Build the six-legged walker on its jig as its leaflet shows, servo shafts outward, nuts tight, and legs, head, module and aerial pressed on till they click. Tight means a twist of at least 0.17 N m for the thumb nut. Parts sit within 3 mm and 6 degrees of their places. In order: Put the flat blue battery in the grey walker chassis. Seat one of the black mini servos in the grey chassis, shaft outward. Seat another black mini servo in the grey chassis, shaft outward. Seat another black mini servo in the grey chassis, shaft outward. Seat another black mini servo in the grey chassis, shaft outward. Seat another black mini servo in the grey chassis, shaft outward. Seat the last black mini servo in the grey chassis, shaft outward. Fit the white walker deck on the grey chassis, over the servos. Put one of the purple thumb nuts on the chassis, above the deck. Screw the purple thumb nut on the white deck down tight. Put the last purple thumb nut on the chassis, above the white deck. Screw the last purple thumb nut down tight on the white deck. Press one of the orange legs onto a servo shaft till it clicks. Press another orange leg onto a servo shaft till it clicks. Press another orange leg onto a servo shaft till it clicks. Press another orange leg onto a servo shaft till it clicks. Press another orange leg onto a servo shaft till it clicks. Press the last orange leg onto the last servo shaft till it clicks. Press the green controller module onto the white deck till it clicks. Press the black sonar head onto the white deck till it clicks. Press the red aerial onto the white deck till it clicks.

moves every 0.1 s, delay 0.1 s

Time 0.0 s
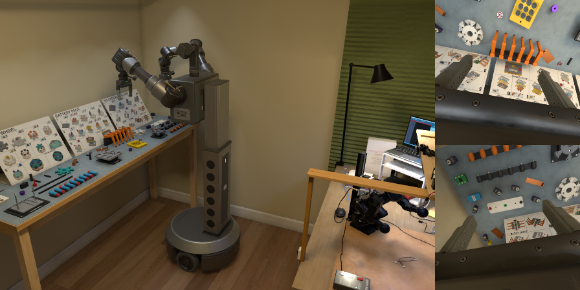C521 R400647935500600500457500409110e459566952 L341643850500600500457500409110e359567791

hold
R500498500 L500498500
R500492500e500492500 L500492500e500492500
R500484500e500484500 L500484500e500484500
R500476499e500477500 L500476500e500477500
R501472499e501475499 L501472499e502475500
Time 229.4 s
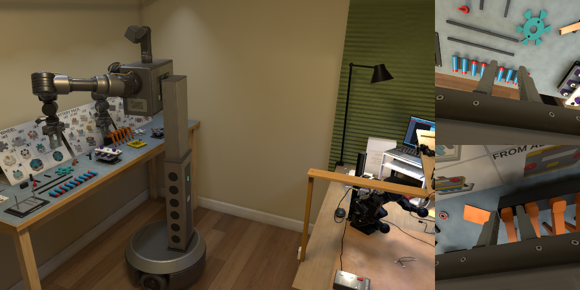C521 R307706827500600500543500591029e325600872 L282675699500600500539500592034e304578649

R500500500500500500471
hold
hold
hold
hold
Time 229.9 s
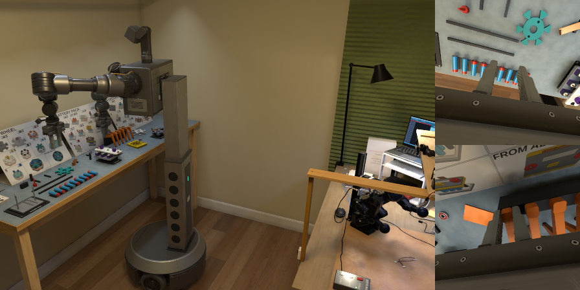C521 R307706826500600500543500591017e325600872 L282675699500600500539500592034e304578649

hold
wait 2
R500491500
R500481500
R500464500
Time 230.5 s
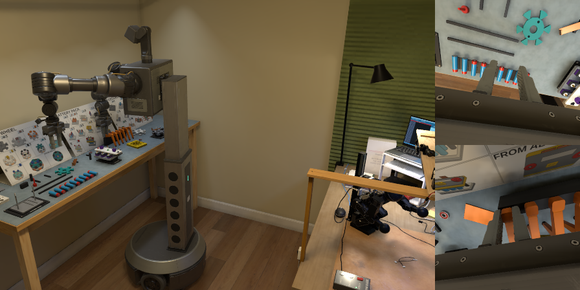C521 R307702826500600500542500591017e325598873 L282675699500600500539500592034e304578649

R501451501
R505444508500506499500e508457513
R510448516500515499500e514459520
R514463524500531499500e519473527
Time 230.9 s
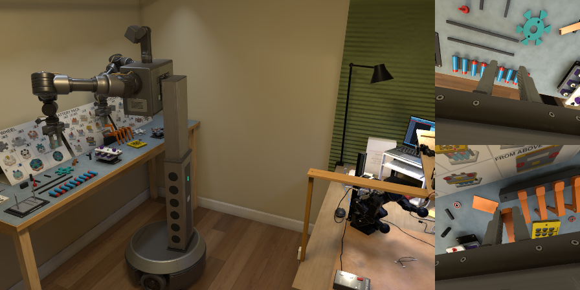C521 R309682829500600500551500586017e329582879 L282675698500600500539500592034e304578649

R517478528500545499500e521487529
R517490528500552499500e520497527
R515494526500553500500e520500526
R514496524500554500500e519501523
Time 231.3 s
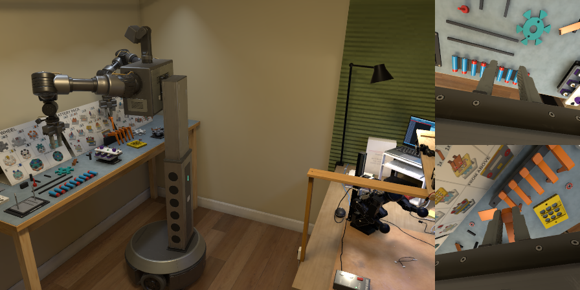C521 R315676840500600500594500535017e337579890 L282674699500600500539500592034e304578649

R514498524500554499500e519502521
R515498524500554499500e520502521
R515498525500552500500e523502523
R515497527500550500500e524501521
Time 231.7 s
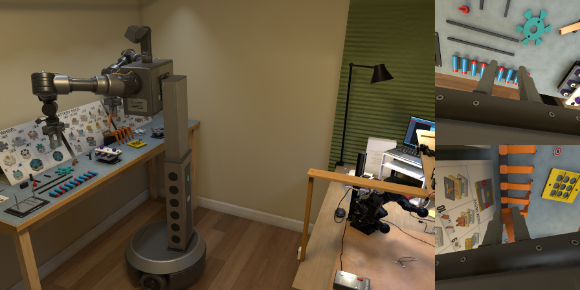C521 R320675849500600500595500470017e343580897 L282675699500600500539500592034e304578649

R516498527500546499500
R514498523500536499500
R510499516500523500500
R505499509501511500500
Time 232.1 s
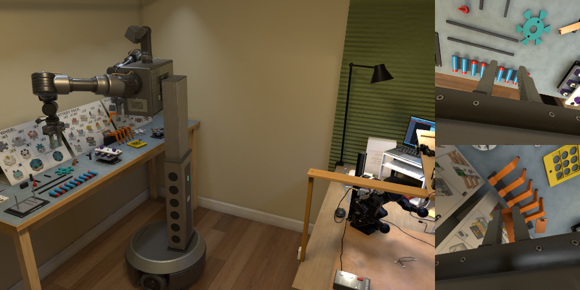C521 R327674860500600500561500421017e355580907 L282674699500600500539500592034e304578649

hold
hold
hold
B499500501
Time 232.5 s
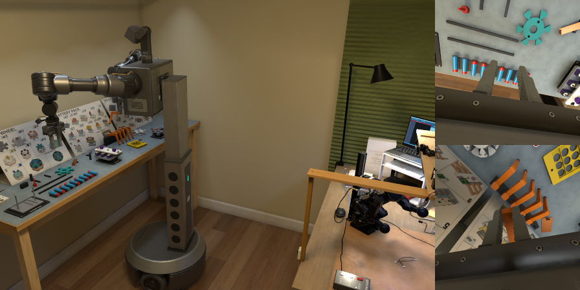C521 R327674860500600501558500419017e355580907 L282675699500600500539500592034e304578649

B493500507
B482500520
L502499498 B468499537
R504497496500500501500 B456498552
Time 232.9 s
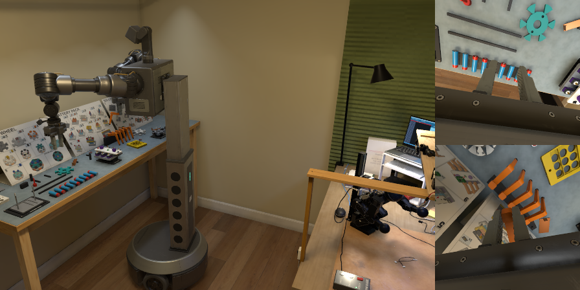C521 R328675856501600500562499422017e355580903 L291675692501600500535500594034e316578643

L506498495 B446497563
B438496569
R502499500 B434495574
B432495575
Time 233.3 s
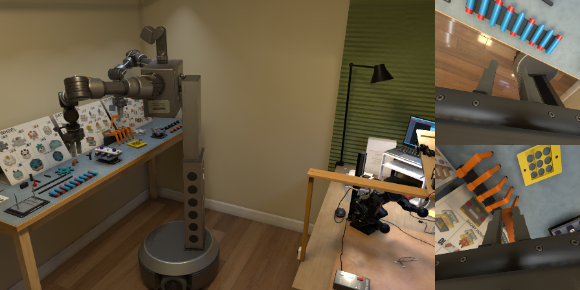C521 R335674836500600500574500433017e353580891 L326675668500600500519500598034e351578628

L501499502 B434496571
R500500501 B439496565
B446497560
B457498549
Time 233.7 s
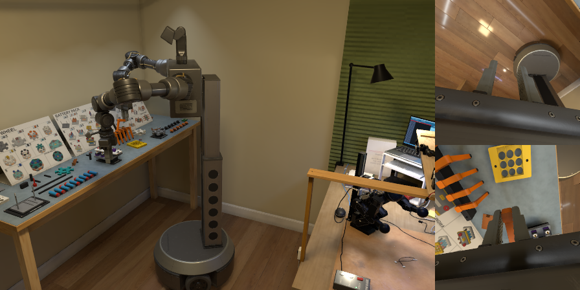C521 R348673816500600500586500449017e355580873 L373674650500600500499500600034e406578614

R497502501 L496501501 B468499533
B483499519
R496502502
R496502502 L495501501
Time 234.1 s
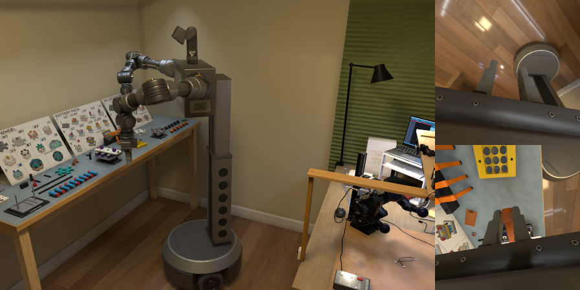C521 R356673808499600500590501457017e357580863 L394674645499600500490500600034e436578612

hold
R500500500
L503499500
hold
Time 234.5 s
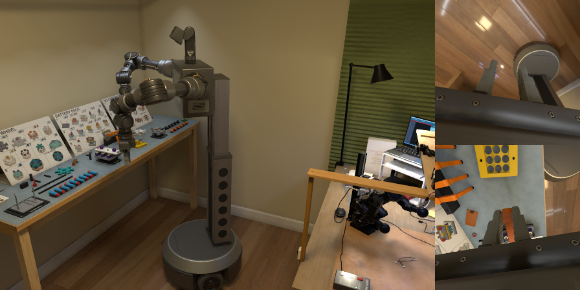C521 R354674809500600500590500457017e357580864 L393675645500600500491500600034e436578612

hold
hold
hold
hold
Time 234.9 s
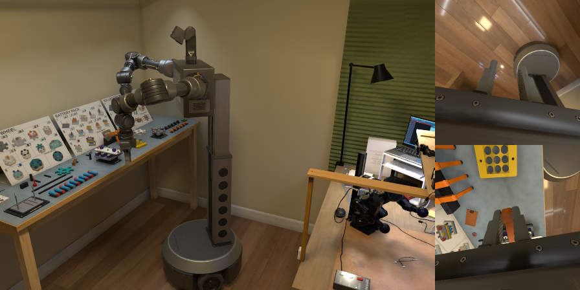C521 R354674809500600500590500457017e357580864 L393675645500600500491500600034e436578612

R496500493
R490500485
R479501471
R470502458
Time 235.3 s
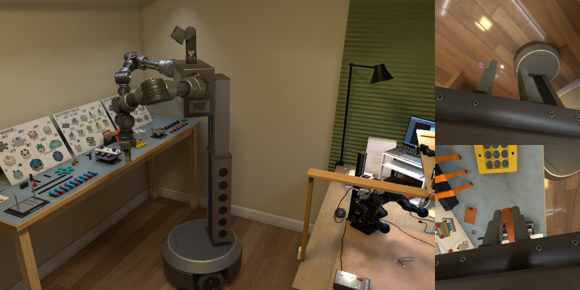C521 R352674805500600500590500457017e356580861 L393674645500600500491500600034e436578612

R464503449500499500500
R462502446e485500444
R462502446e489499442
R462502446
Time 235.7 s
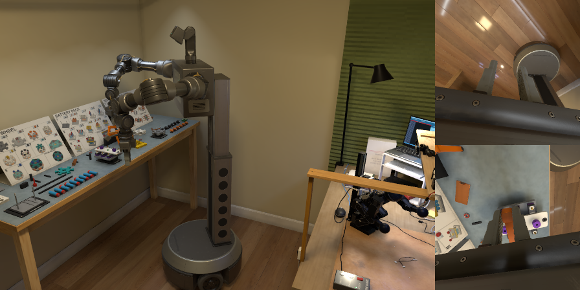C521 R337675784501600501591499458017e349581841 L393675645500600500490500600034e436578612

R462504446500499501500
R461506446
R465519452
R470533459
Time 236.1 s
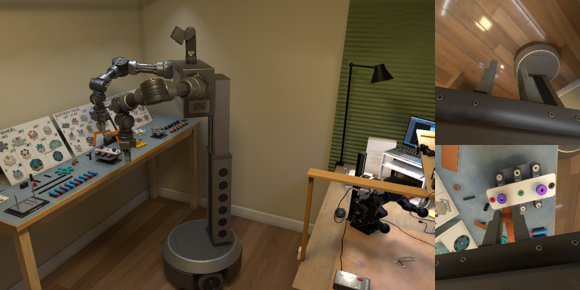C521 R322677763501600501591499458017e347584816 L393675645500600500491500600034e436578612

R482547475
R492552490499500502500
R498544501
R499528503
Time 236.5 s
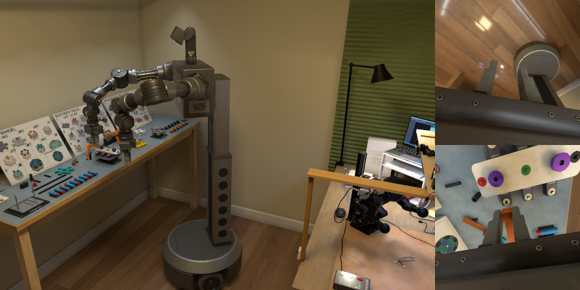C521 R316696753500600501591500458017e351598797 L393675645500600500491500600034e436578612

R500514502
hold
hold
R500500500
